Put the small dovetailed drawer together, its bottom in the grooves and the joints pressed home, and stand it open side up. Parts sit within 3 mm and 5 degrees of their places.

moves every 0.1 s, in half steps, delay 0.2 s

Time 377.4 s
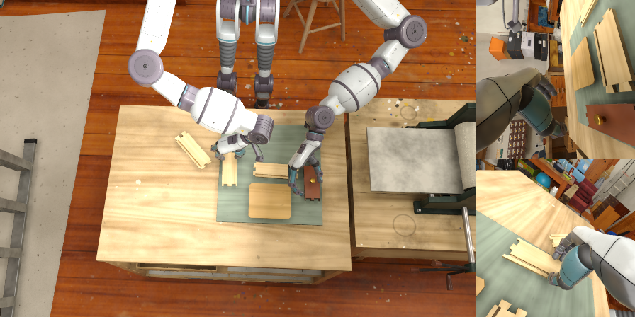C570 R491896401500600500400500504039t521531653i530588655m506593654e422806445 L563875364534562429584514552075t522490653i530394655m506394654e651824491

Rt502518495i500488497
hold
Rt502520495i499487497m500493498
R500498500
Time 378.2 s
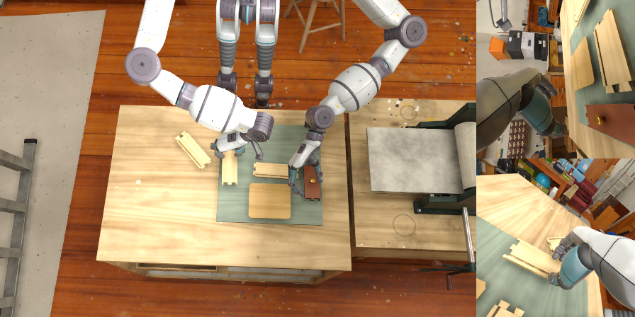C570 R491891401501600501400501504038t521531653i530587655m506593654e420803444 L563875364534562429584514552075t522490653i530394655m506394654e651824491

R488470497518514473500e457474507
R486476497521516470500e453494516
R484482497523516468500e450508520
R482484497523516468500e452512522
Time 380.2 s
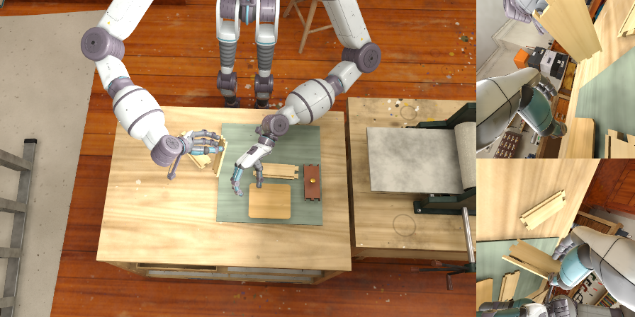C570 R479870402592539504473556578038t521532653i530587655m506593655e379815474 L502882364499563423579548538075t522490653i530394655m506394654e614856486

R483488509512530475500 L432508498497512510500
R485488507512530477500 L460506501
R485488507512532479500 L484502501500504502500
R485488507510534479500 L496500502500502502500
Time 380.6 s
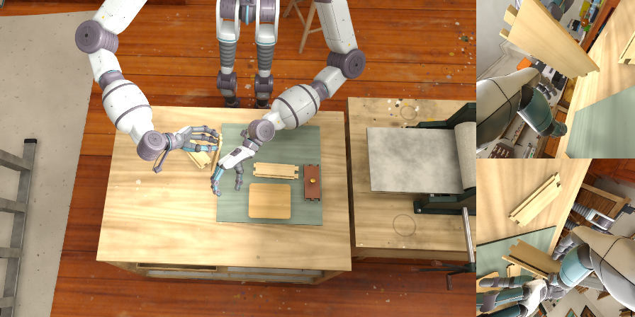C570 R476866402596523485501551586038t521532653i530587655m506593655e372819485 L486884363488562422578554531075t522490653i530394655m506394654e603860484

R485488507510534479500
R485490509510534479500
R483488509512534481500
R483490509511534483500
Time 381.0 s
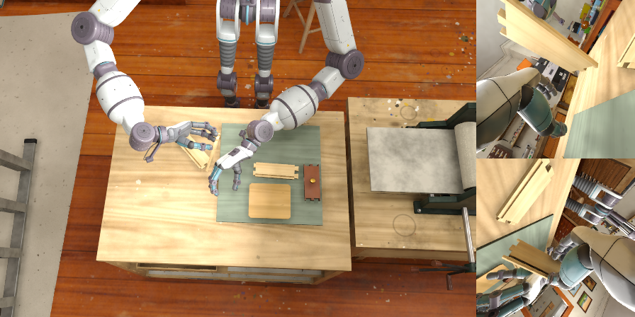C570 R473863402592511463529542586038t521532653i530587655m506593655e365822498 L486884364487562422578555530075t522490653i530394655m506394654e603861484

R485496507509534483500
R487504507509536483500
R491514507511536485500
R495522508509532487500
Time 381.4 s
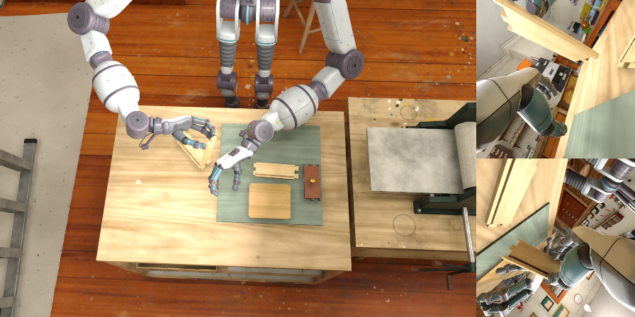C570 R469861403581505441555530578038t521532653i530587655m506593655e360825511 L486884364487562422578555530075t522490653i530394655m506394654e603860484

R500536506507524489500
R502544504505516492500
R502538502
R500524500
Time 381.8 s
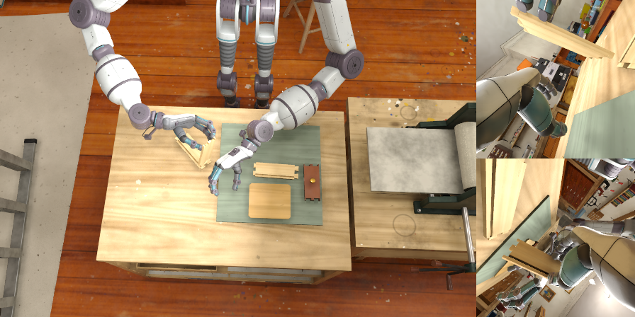C570 R468868403569503428570521568038t521532653i530587655m506593655e359830519 L486884364487562422578555530075t522490653i530394655m506394654e603861484

hold
L500500500
R502500502
hold
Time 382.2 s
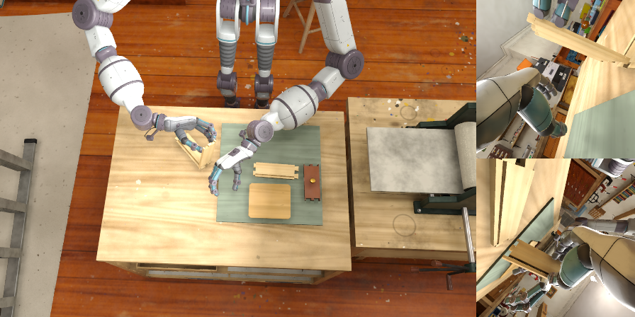C570 R468871403569502427571521568038t521532653i530587655m506593655e360831520 L486884364487562422578555531075t522490653i530394655m506394654e603860484

R502502500
R506506502500504496500
R510512505500506494500
R508516505e505510506
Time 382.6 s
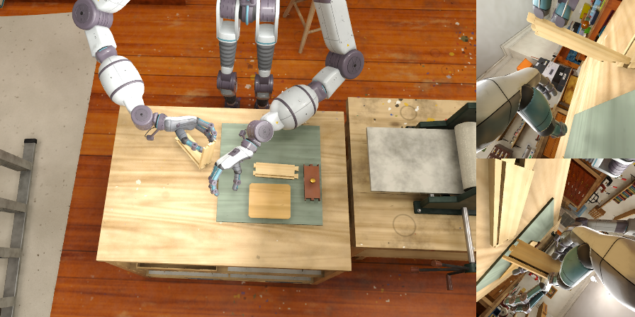C570 R469871403568502427572520567038t521532653i530587655m506593655e361832520 L486883363487562422578555530075t522490653i530394655m506394654e603860484

R504514500e502504500
R500512500
R500514502
R496504500
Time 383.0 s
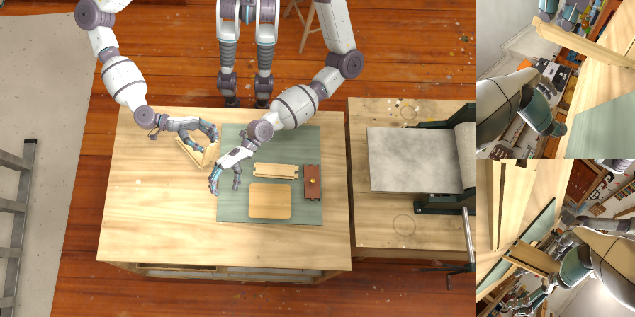C570 R470875404567501426573519566038t521532653i530587655m506593655e362834521 L486884364487562422578555531075t522490653i530394655m506394654e603861484

R494502500
R494502502
R492502499500502498500
R488500495504502494500
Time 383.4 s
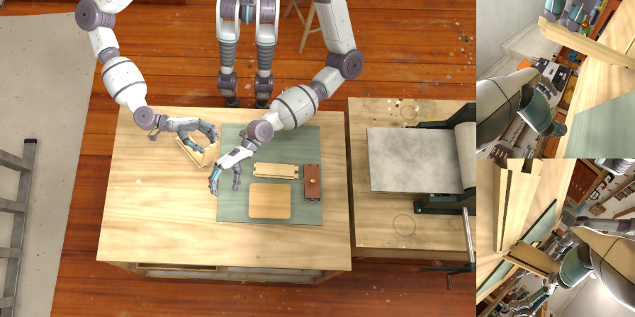C570 R469875404567501426573519566038t521532653i530587655m506593655e362834521 L486884364487562422578555530075t522490653i530394655m506394654e603861484

R485500489509500489500
R485502487511500485500
R485504487513502485500
R485504489511502485500
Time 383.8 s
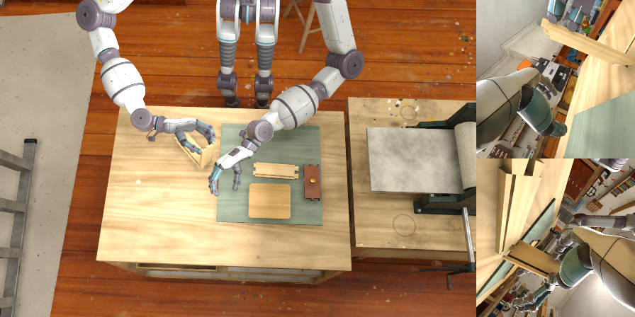C570 R466876402566500425574510566038t521532653i530587655m506593655e363836521 L486883364487562422578555531075t522490653i530394655m506394654e603861484

R485504489509502487500
R489506493509500489500
R493504493507500491500
R496504496
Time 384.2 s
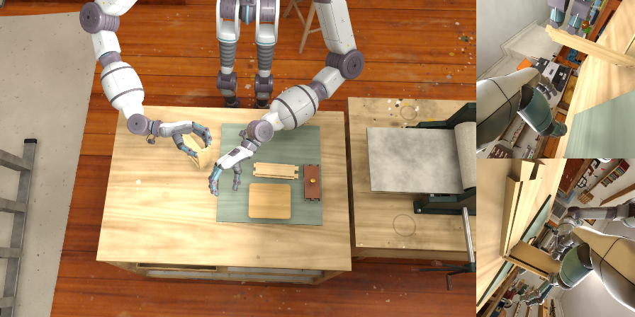C570 R463876400566500425575497566038t521532653i530587655m506593655e365838521 L486884364487562422578555531075t522490653i530394655m506394654e603861484

R500502500502500498500
hold
hold
R500504500
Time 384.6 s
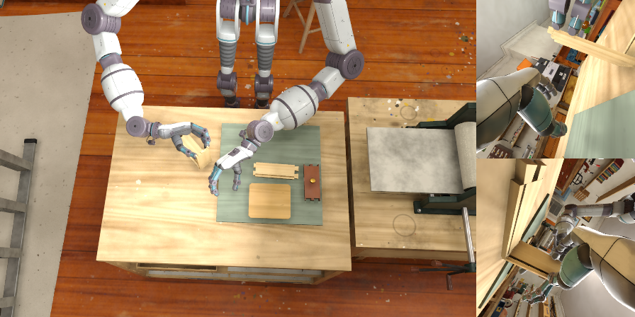C570 R462877399566500425575494566038t521532653i530587655m506593655e366839521 L486883363487562422578555530075t522490653i530394655m506394654e603861484

R500506498500500498500
R500508498
R500508500
hold
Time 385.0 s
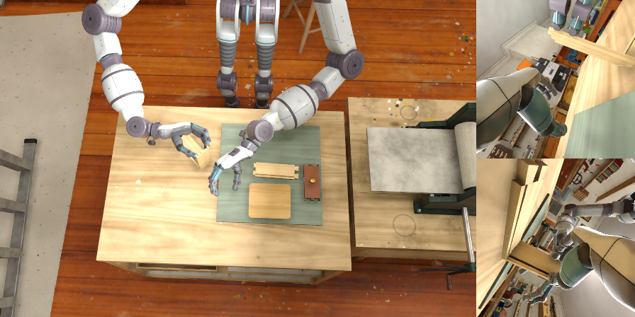C570 R463877399566499425575493566038t520532653i530587655m506593655e367840520 L486883364487562422578555530075t522490653i530394655m506394654e603861484

hold
R498502500
R500498500
R500496500
R498494500
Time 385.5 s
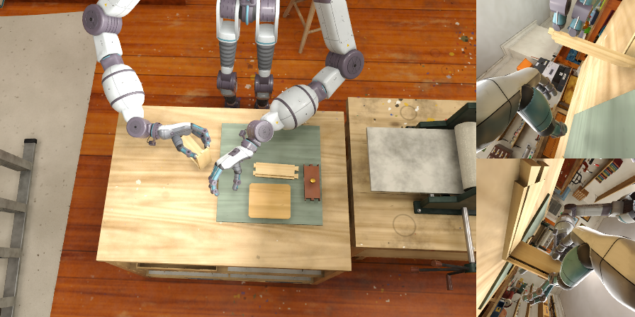C570 R463878399566499425575493566038t520532653i530587655m506593655e367840520 L486884364487562422578555531075t522490653i530394655m506394654e603861484

R498494500
R500496500
hold
hold
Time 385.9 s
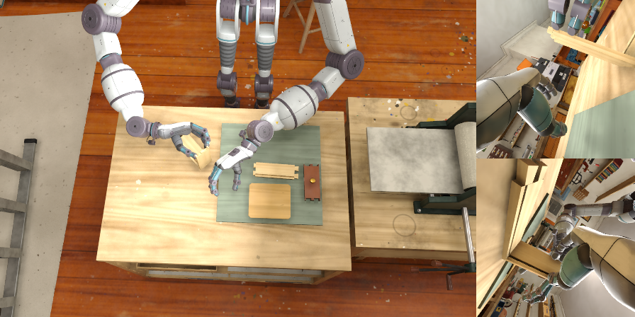C570 R462877399566499425575493566038t521532653i530587655m506593655e366839521 L486883364487562422578555530075t522490653i530394655m506394654e603861484

R500502500
R500504500
R500506500
hold
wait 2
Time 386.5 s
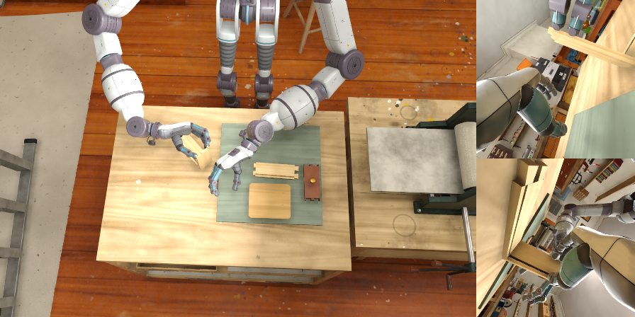C570 R463877399566499425575494566038t521532653i530587655m506593655e366840521 L486884364487562422578555531075t522490653i530394655m506394654e603861484

hold
hold
R498502500
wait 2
Rt503522494
Rt502512497i499494498m500498498
Rt501491500i499510500m500508499
Rt501477501i500520500m500515500
Rt501473500i500522500m500516500
Rt500481500i500514500m500510501
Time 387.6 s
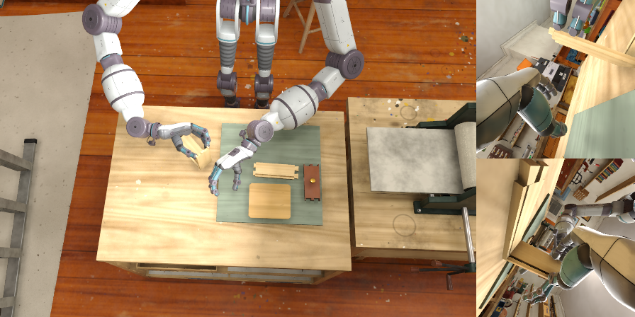C570 R462878399566499425575493566043t521530652i530591654m506596654e367840521 L486884364487562422578555531075t522490653i530394655m506394654e603861484

hold
Rt500499500
Ri500499500
R496500506i500499500
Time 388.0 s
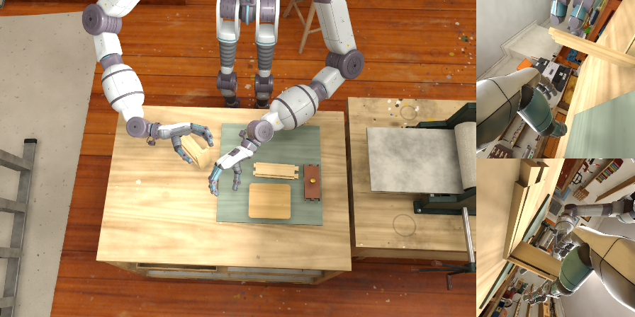C570 R462878399566499425575494566083t521506653i530610655m506610655e366840521 L486883364487562422578555530075t522490653i530394655m506394654e603861484

R489500513
R478496522
R471492532
R467486537
R467484539
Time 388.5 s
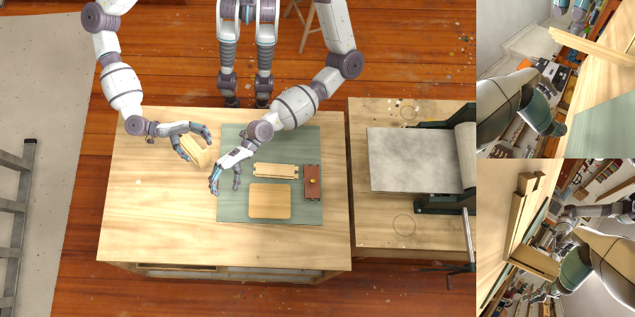C570 R459877403566499425575494566082t521507653i530609655m506610655e363838525 L486884363487562422578555530075t522490653i530394655m506394654e603861484

R478486524500498500500
hold
hold
hold
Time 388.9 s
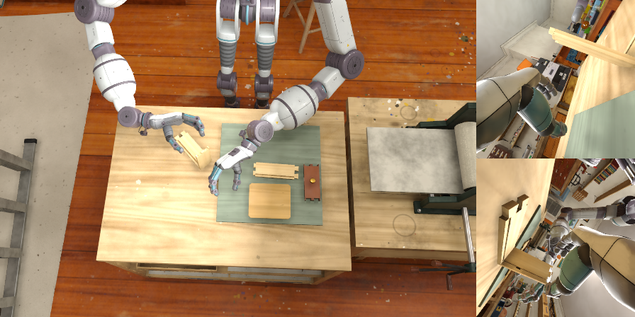C570 R454875409566500425575494566082t521507653i530609655m506610655e359834530 L486883364487561422578555530075t522490653i530394655m506394654e603861484

R500500500
hold
R498496504 L504498502502496502500t500497500i500503500m500503500
R493488507498500500500 L512498503506492504500t500496500i500501500m500501500
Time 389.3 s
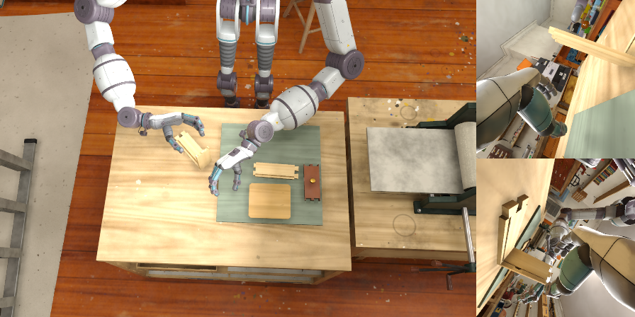C570 R454875409566500425575493566082t521507653i530609655m506610655e359834530 L486884363487562422578555531075t522490653i530394655m506394654e603861484

R491486509490500501500 L522498506509484509500t500488500i500507500m500504500
R491488509478500504500e493494511 L533496509513476513500t499499500i500502500m500502500
R495494508467500505500 L539496513517470515500t500493500i500505500m500504500
R496496504461500505500e514526519 L543492512517468515500t500505500i500498500m499500500e480528543
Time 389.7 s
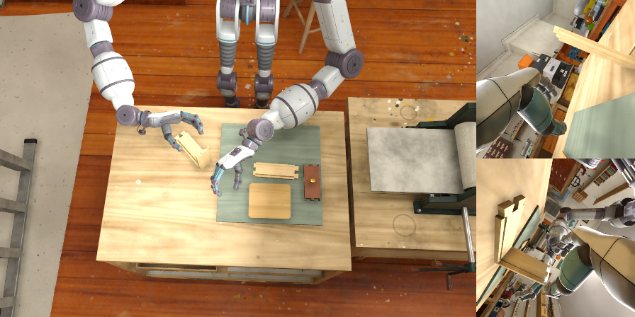C570 R452872410566496425575497566082t521507653i530609655m506610655e358833532 L489883364490565425572557540065t522483653i530398655m506397655e602864489

R498500502461500507500e526540522 L543494512517468515500m500499500e479526540
R500502500461500507500e534548525 L543496510519466518500m500499500e475526538
R498502500461500507500e534546521 L543494510519466518500t500502500
R498504500461500505500 L543496512517468515500
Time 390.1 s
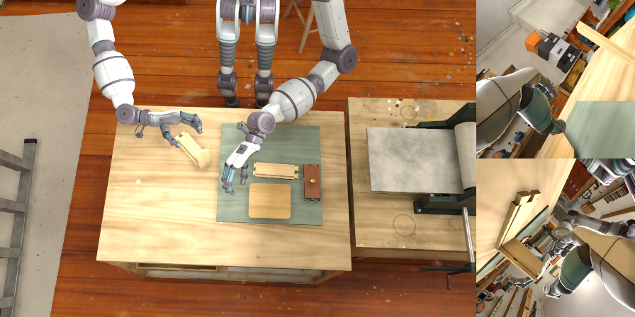C570 R452871411567480429574519564082t521507653i530609655m506610655e363840536 L499882367498574433554558561067t522485653i530398655m506398655e598869497

R498500500461502505500 L543496512517468515500
R500500500461502505500 L543494510519466516500
R500500498461500507500 L543494510519466516500
R498502498461500507500 L545494510519468516500
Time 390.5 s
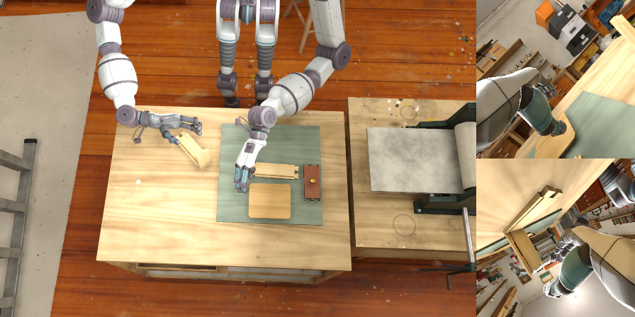C570 R451871412568463437573540555082t521507653i530609655m506610655e368846538 L508882370502582443531553579068t521486653i530398655m506398655e593874504

R498500498461500507500 L545496510519468516500
R500500500461502505500 L545494510519466516500
R498498498461502505500 L545494510519466516500
R498500498461502505500 L545496510519468516500e468508501
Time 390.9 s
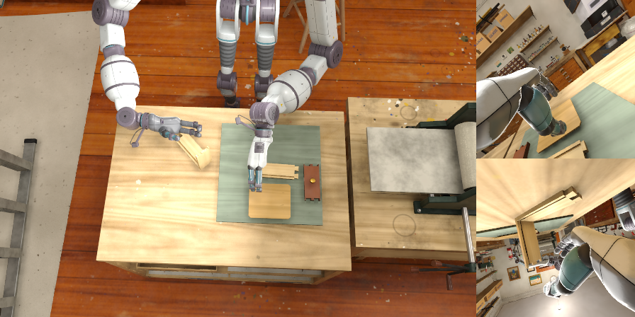C570 R451870412571450449570558541082t521507653i530609655m506610655e372850538 L518881372503590456505544590068t521487653i530398655m506398655e586877507

R498498496459502507500 L546496508517468513500e470506498
R500500498461500507500 L545494510515466511500e472504494
R500498498461500505500 L545494510513462509500e493496483
R498496496461502505500 L545496510509460507500e495494482
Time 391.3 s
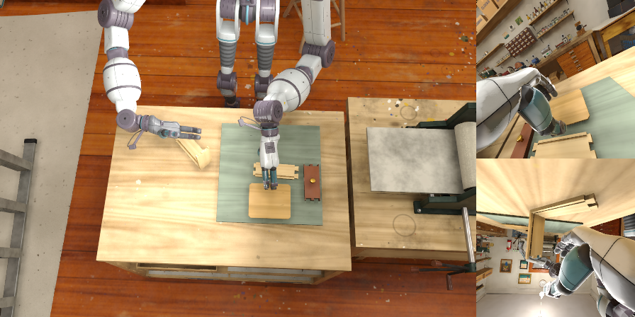C570 R451869412573441465568570522082t521507653i530609655m506610655e376854537 L528881375501595469479531593068t521487653i530398655m506398655e580878508

R500498498461502505500 L545496510508460505500e497494482
R498498498461502505500 L545498512508460505500e504492476
R498496498459502505500 L545494510508460503500e496494476
R498496496461502507500 L545496510510460503500e477498482
